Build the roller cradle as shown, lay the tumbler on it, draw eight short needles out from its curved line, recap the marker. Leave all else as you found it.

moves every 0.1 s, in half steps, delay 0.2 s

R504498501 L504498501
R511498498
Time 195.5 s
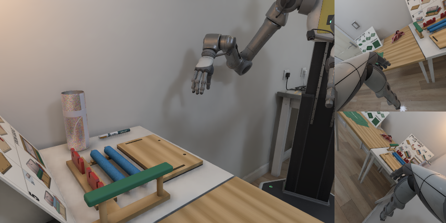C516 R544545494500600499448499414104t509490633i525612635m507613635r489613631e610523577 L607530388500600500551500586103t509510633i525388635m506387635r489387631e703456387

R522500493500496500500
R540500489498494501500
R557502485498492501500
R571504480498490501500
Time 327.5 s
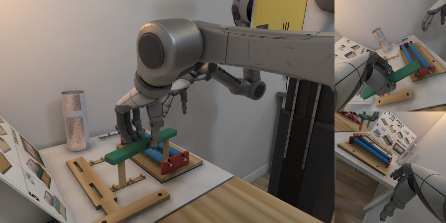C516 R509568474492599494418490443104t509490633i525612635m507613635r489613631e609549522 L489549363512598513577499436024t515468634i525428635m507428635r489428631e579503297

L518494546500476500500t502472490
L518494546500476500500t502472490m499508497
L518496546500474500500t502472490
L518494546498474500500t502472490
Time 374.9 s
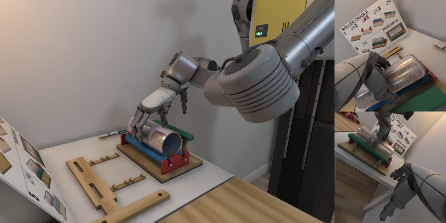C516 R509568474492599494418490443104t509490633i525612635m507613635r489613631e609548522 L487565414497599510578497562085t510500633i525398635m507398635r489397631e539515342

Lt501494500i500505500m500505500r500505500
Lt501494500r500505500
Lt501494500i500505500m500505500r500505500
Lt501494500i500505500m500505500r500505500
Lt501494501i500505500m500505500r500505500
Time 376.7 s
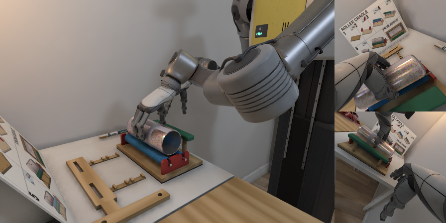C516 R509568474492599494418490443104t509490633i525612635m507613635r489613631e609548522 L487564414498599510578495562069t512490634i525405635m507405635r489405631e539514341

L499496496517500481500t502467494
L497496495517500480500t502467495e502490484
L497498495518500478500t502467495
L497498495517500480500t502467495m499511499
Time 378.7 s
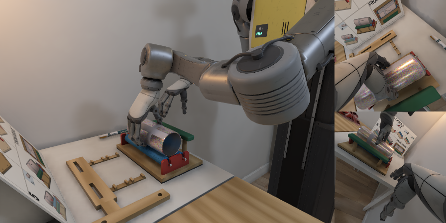C516 R509568474492599494418490443104t509490633i525612635m507613635r489613631e609548522 L486565413531588537569453555069t512490634i525405635m506405635r489405631e541513336

Lt500467495
Lt500467495m500511499
Lt500467494
Lt500467494
Lt500467494
Lt500467494
Lt500467494
L500498500t500467494
L500500500t500467494
Lt500467494
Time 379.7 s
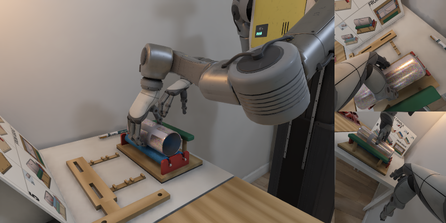C516 R509568474492599494418490443104t509490633i525612635m507613635r489613631e609548522 L486565413531588537569453555069t512490634i525405635m507405636r489405631e541513336

Lt499475497i499514500m500508499r500504500
Lt500491500i500505500m500503500r500501500
Lt500501500i500499500m500499500r500499500
hold
Li500499500m500499500r500499500
Lt500499500i500499500m500499500r500498500
Lt500502500i500497500m500497500r500496500
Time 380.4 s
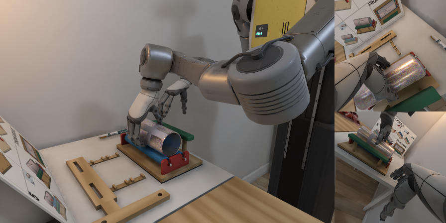C516 R509568474492599494418490443104t509490633i525612635m507613635r489613631e609548522 L486565413531588537569453555073t511493634i525404635m507404636r489404631e541513336

Lt499507500i500493500m500494500r500493500
Lt498511500i500491500m500491500r500492500
Lt499506500i500495500m500494500r500495500
Lt500501500i500499500m500498500r500499500
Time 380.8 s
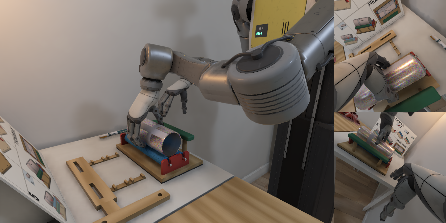C516 R509568474492599494418490443104t509490633i525612635m507613635r489613631e609548522 L486565413531588537569453555079t511496634i525400636m507401636r489400631e541513336

Li500502500m500502500r500501500
Li500502500r500502500
hold
Li500501500
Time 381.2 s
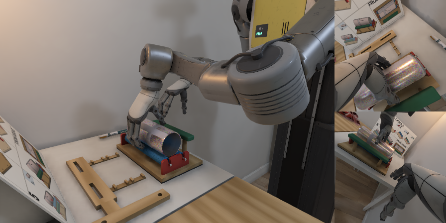C516 R509568474492599494418490443104t509490633i525612635m507613635r489613631e609548522 L486565413531588537569453555089t510501634i525396636m507395636r489395631e541513336

L502496499
L499488496
L496478493500502500500
L491466487500504502500
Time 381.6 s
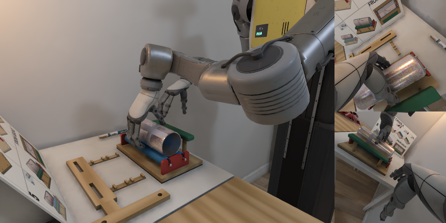C516 R509568474492599494418490443104t509490633i525612635m507613635r489613631e609548522 L486565413531588537569453555087t510501634i525397636m507397636r489397631e541513336

L483456484499508504500
L478448488499514504500e481462487
L477446494501518506500
L478458505500524508500
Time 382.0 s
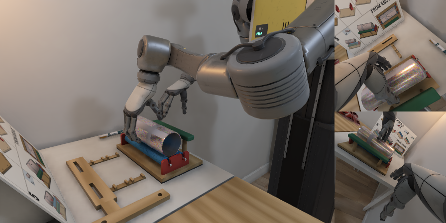C516 R509568474492599494418490443104t509490633i525612635m507613635r489613631e609548522 L484558411531588535572454552087t510501634i525398636m507397636r489397631e539510334

L481470518500526508500
L483480527500528510500
L487486530502528511500t500499500i500501500m500501500r500502500
L488490532502528511500i500501500m500499500r500503500
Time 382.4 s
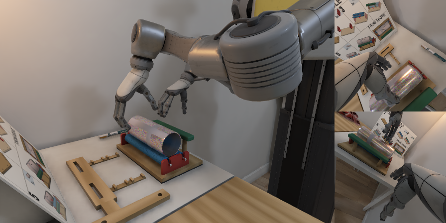C516 R509568474492599494418490443104t509490633i525612635m507613635r489613631e609548522 L478549412531590530582458539087t510501634i525398636m507397636r489397631e535503334

L488490532502528511500t500493501i500504501m500502500r500505500
L488490532502528511500t500499500i500501500m500501500r500501500
L488488532502526511500t500497500i500504500m500505500r500503500
L488488530500526510500i500502499r500505500
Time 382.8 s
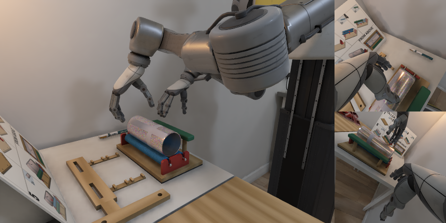C516 R509568474492599494418490443104t509490633i525612635m507613635r489613631e609548522 L475547419530592523591465520084t510499634i525399636m507397636r489400631e532500337

L488488530500528510500t501496500i500504500m500506500e485484513
L486490532502528511500t501494500i500504500m500505500r500505500
L488492530502528511500t501491500i500507500m500506500r500505500
L488492530502526511500t502491500i500509500m500505500r500505500
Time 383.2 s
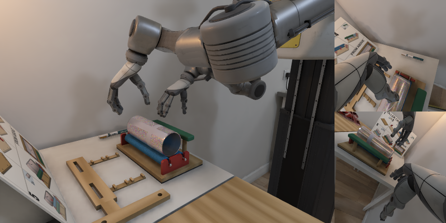C516 R509568474492599494418490443104t509490633i525612635m507613635r489613631e609548522 L472545426528595517596472500076t511496634i525403635m507402636r489405631e528497340

L487492530502526511500t501492500i500505500m500506500r500505500
L488494532502528511500t500497500i500505500m500505500r500505500
L487498536502528511500t500497500i500505500m500506500r500505500
L485504537502526511500t500497500i500505500m500506500r500505500
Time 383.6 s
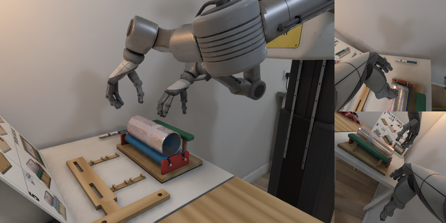C516 R509568474492599494418490443104t509490633i525612635m507613635r489613631e609548522 L468544432524596512596479480058t513485634i525412636m507409636r489411631e526495344

L483510537502526511500t501495500i500505500m500506500r500505500
L484516539502528511500i500505500m500506500r500505500e489496528
L484518541502528511500t501495500i500505500m500506500r500505500
L484520541502528511500t501496500i500505500m500506500r500505500
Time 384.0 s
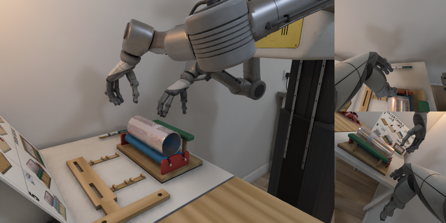C516 R509568475492599494418490443104t509490633i525612635m507613635r489613631e609548522 L464545441519598508590486460047t513481634i525418636m507417636r489417631e523495349

L484520539502526511500t501496500i500506500m500506500r500505500
L484520539502526511500t501496500r500505500
L484522539502526511500t501496500
L484528533502524511500t500493499i500504499m500503499
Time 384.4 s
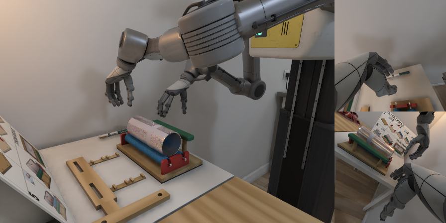C516 R509568475492599494418490443104t509490633i525612635m507613635r489613631e609548522 L460550450513599505580492441035t514476634i525424636m506425636r489424631e521494357

L487538530502520509500t501485496i499509498m500505498
L489548526501514506500t500501500i500501500m500500499
L490556522501510504500t499504501i500497501m500498501
L492556517501508504500
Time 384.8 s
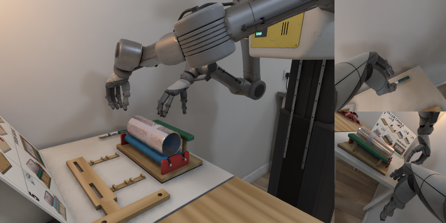C516 R509568475492599494418490443104t509490633i525612635m507613635r489613631e609548521 L456556458507600503568498427021t516467633i524431635m506429635r489427631e520495365

L495554513501506504500
L498542510501504504500i500499500
L501526506501504502500
L499510504
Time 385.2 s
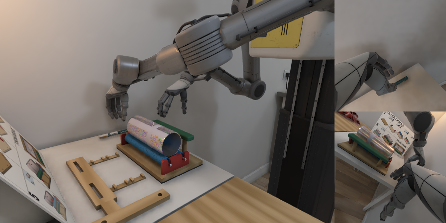C516 R509568475492599494418490443104t509490633i525612635m507613635r489613631e609548521 L453569462505600503563499423027t515471634i525428636m507427636r489427631e521500374

hold
L501500502m500496500
Lm500495500e495492505
Lm500494500
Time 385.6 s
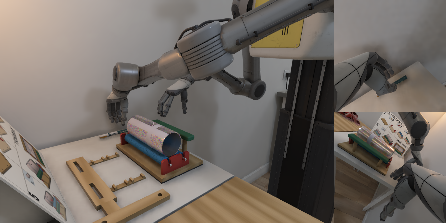C516 R509568474492599494418490443104t509490633i525612635m507613635r489613631e609548521 L453573463503600504562501421026t515471634i525428635m506431635r489427631e522502377

hold
Lm500493501
L504498499500500500500
L507498496502500500500m500492502
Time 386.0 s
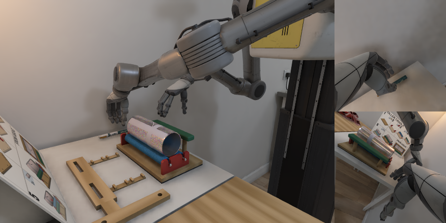C516 R509568474492599494418490443104t509490633i525612635m507613635r489613631e609549522 L453573463503600504562502422026t515471634i525428635m506431634r489427631e522501376

L507504498502500499500
L504514499
L504522499
L502526499m500499500
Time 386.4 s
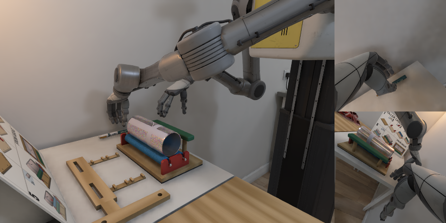C516 R509568475492599494418490443104t509490633i525612635m507613635r489613631e609548522 L453573463503600506562503422028t515471634i525428635m506425636r489427631e522502374

L500522500
L500516500m500501500
L502508499
Lm500501500
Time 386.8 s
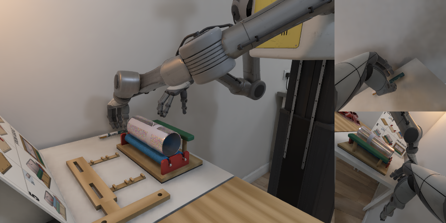C516 R509568475492599494418490443104t509490633i525612635m507613635r489613631e609548522 L453579463503600506562503422028t515471634i525428635m506425636r489427631e524505377

hold
hold
Lm500501500
hold
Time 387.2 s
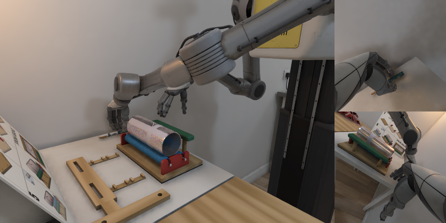C516 R509568475492599494418490443104t509490633i525612635m507613635r489613631e609548522 L453580463503600506562503422028t515471634i525428635m506427636r489427631e524505377

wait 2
L503498497
L503500497
L503502497
L502502499
L502502499
L502502499
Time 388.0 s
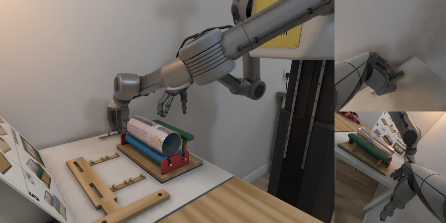C516 R509568475492599494418490443104t509490633i525612635m507613635r489613631e609548521 L453581462503600506562502422027t515471634i525428635m506427636r489427631e524505377

L504502501
L504502501
L504502499
L502502499
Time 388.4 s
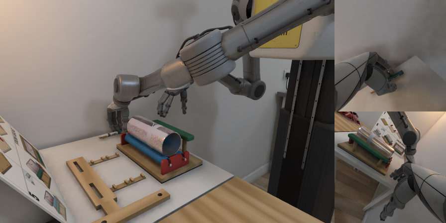C516 R509568475492599494418490443104t509490633i525612635m507613635r489613631e609548521 L453582462503600506562502422027t515471634i525428635m506427636r489427631e524506378

L502502499
L502502499
L502502499
hold
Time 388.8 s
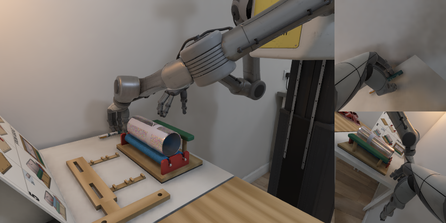C516 R509568475492599494418490443104t509490633i525612635m507613635r489613631e609548521 L453583462503600506562502422027t515471634i525428635m506427636r489427631e525506379

hold
Lt500499500
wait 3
Lm500501499
hold
Lt501497500i500504500m500504500r500504500
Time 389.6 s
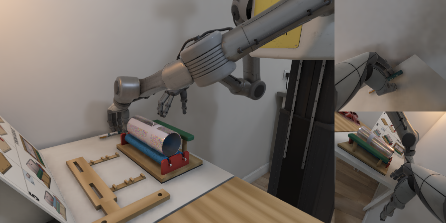C516 R509568475492599494418490443104t509490633i525612635m507613635r489613631e609548521 L453583462503600506562502422027t515471634i525428635m506427636r489427631e525506379

L502496499t500493499i500504499m500502500
L502496500t501484496i499509498m500504499r500506500
L501496502t503474490i499514495m500507497
L501498502t502478492i499513496m500507498r500504500
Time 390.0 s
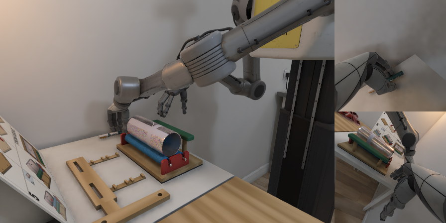C516 R509568475492599494418490443104t509490633i525612635m507613635r489613631e609548521 L453583462503600506562502422021t516468634i525431635m506430635r489430631e525506379

L501498502t498510503i501496501m500498501
L502500500t498508503i500499501m500499501
Lt498506502i500498501
Lt500498500i500501500m500501500r500501499
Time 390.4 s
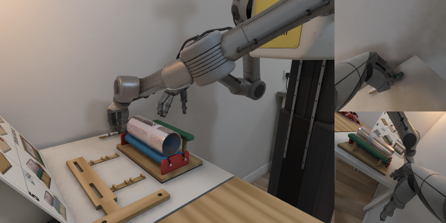C516 R509568475492599494418490443104t509490633i525612635m507613635r489613631e609548521 L453583463503600506562503422003t518455631i524437634m506434634r489434632e524506380

Lt500497500
Lt500497500i500502500m500501500
Lt500497499m500501500
Lt500496499i499503500m500502500
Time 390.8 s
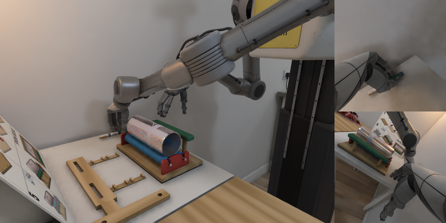C516 R509568475492599494418490443104t509490633i525612635m507613635r489613631e609548521 L453583463503600506562502422010t517461633i525435634m506434635r489435631e525506380

Lt500495498i499504499
Lt500494498i499505498m500503499
Lt500492498i500505498
Lt500491497i500505498m500503499
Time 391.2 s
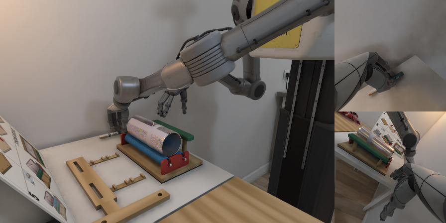C516 R509568475492599494418490443104t509490633i525612635m507613635r489613631e609548521 L453583463503600506562503422008t517460633i524436635m506435635r489435631e525506380

L502496499t500490497i500506498
L502494499t500491497
L502492499t500491497
L505488497t500491497m500503499
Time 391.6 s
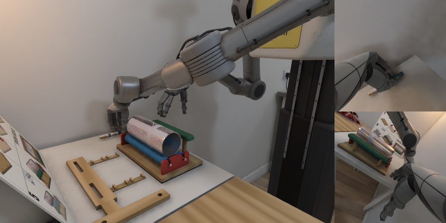C516 R509568475492599494418490443104t509490633i525612635m507613635r489613631e609548521 L453583463503600506562502422007t517459633i525436634m506435635r489435631e525506380

L505480495t499496499i499503500
L505474495t499503501i500499501m500500501r500499500
L505466495t499502501i500499501m500500501
L508460492t499507503i501497501m500499501r500500501
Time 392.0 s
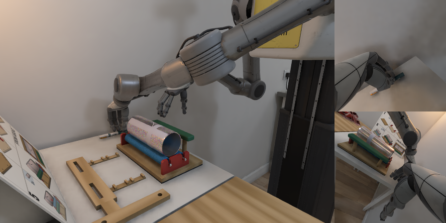C516 R509568475492599494418490443104t509490633i525612635m507613635r489613631e609548521 L453581463503600506562503422000t518453631i524440633m506438634r489436631e524505378

L502508500t499503502i500501501m500503500r500503501
Lt500500502i500502501m500504500r500504500
Lt500497500i500504500m500505500r500505500
Lt501496500i500505500m500505500r500505500
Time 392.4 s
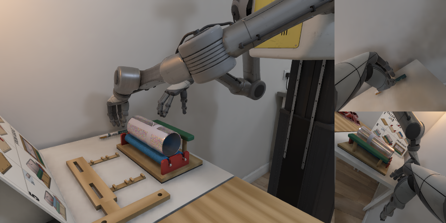C516 R509568474492599494418490443104t509490633i525612635m507613635r489613631e609548522 L453577462503600506562503422005t517459634i525438635m507438635r489436631e523504376

Li500503500m500501500r500505500
L503496497t501485495i498508497m500503498r500504500
L503494495500500502500t503472487i497515493m499507496
L502492492498500501500t504467483i496519491m499509496
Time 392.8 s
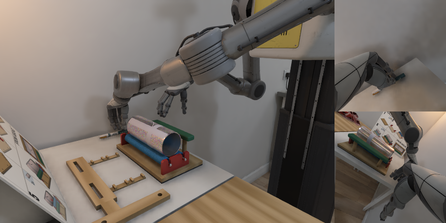C516 R509568475492599494418490443104t509490633i525612635m507613635r489613631e609548521 L453578463503600506562502422000t517456634i525443636m507443635r489442631e524505377

L501490488498500501500t504470484
L502488484498500501500t503472484
L503488480497500503500t503473485m500504498
L501488480495500503500t503474485
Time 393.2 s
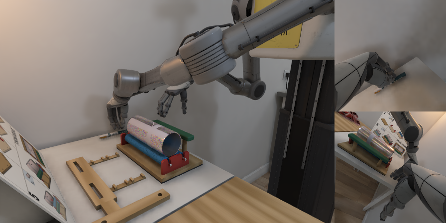C516 R509568475492599494418490443104t509490633i525612635m507613635r489613631e609548521 L453577461502600504562502422000t519448632i527442636m506449632r489444631e524504375

L502488482t503474485
L502488484498500501500t503474485
L499488485498500501500t503474485
L500492490498500501500t503474485
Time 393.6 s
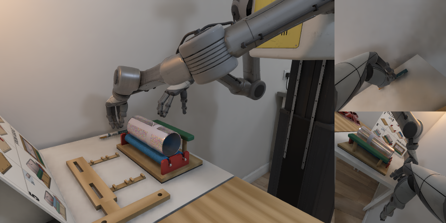C516 R509568474492599494418490443104t509490633i525612635m507613635r489613631e609548522 L453575457501600502562501422000t519448632i527442636m506450632r489444631e523504371

Lt503474485
L502496499t503474485
Lt503474485
Lt503474485
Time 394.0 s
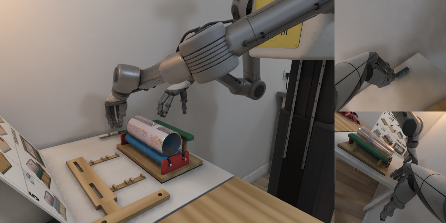C516 R509568475492599494418490443104t509490633i525612635m507613635r489613631e609548522 L452574455500600500562500422000t519447632i527442636m506450632r489444631e523503369

L502498499t502478488i495518492
Lt500486494i497508497m500506494r500502499
Lt495514504i496484503m500511479r500512487
Lt491545506i491459503m500508463r500519465
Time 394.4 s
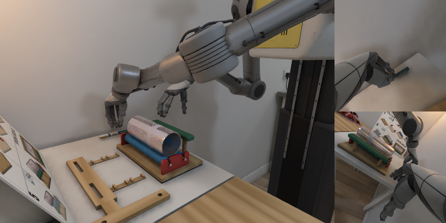C516 R509568475492599494418490443104t509490633i525612635m507613635r489613631e609548522 L452574455500600500562500422000t519446631i529443636m506450632r489444631e523503369

Lt491553503i492457500m500500459r500511450
Lt493546498i494468497m501494471r500500460
Lt496524496i495481496m501495489r501493477
Lt498513497m501498497
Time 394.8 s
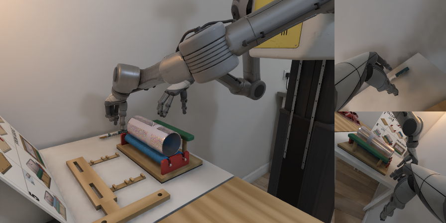C516 R509568475492599494418490443104t509490633i525612635m507613635r489613631e609548522 L452574455500600500562500422046t511492637i520401638m506457588r489463585e523503369

Lm501498498r500498497
Lt500499500i499502501m500499498
Lt501494501i500506501
L502498499500500498500t502491500i500509500
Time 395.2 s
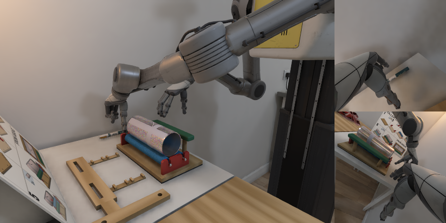C516 R509568475492599494418490443104t509490633i525612635m507613635r489613631e609548522 L452574455500600500562500422072t509509633i516389635m507453581r489457572e523503369

L502500500t502490500i500510500
L501500502t502491499i500509499
L503502503t502491497i500510496
L505502505t502490494i500510493
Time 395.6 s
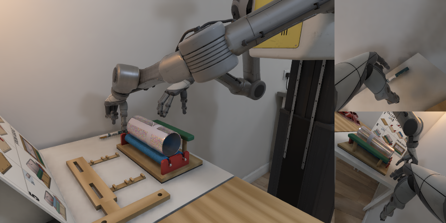C516 R509568475492599494418490443104t509490633i525612635m507613635r489613631e609548522 L452574455501600500562500421054t511498634i516401635m507453580r489457572e523503369

L504502507t503490491i500510490
L502504507t502490491i500509492
L501506504t502491494i501509495
L501506504t502491498i501510499
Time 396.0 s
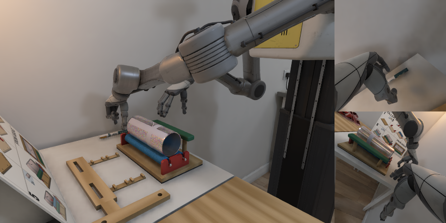C516 R509568475492599494418490443104t509490633i525612635m507613635r489613631e609548522 L453575457501600500562500422033t514484626i516416626m507453580r489457572e523503371

L502506507i500505500
L502506509i500505500
L502508507t501497500i501504500
L503508505t501496500
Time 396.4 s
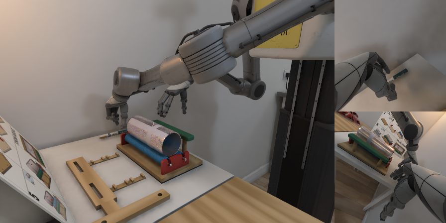C516 R509568475492599494418490443104t509490633i525612635m507613635r489613631e609548522 L452577458501600501562500422019t515475623i517425624m507453580r489457572e523504373

L501504504t500498500i500501500
L501502504t501493498i501507497m500500499r500500498
L501502502t501498500i500501500m500499500r501500500
L502502500i499499501r500500501
